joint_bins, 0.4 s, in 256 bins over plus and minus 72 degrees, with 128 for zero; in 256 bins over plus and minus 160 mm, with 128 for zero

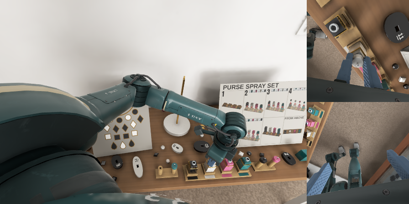R joints -21 137 35 116 -49 77 -137, 373 -242 413, 0 0 -100, 0 -100 0, 110. L joints 67 24 -90 92 -112 82 -21, 438 67 88, 0 1 -100, 100 0 -1, 21. Torso joints 449. Base. Head 42 42. Camera 91 56 624, 55 50 -67, 67 -74 0

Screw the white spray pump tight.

128 128 128 128 128 128 128 255 134 128 120 128 133 122 47 0 128 128 128 128 128 128
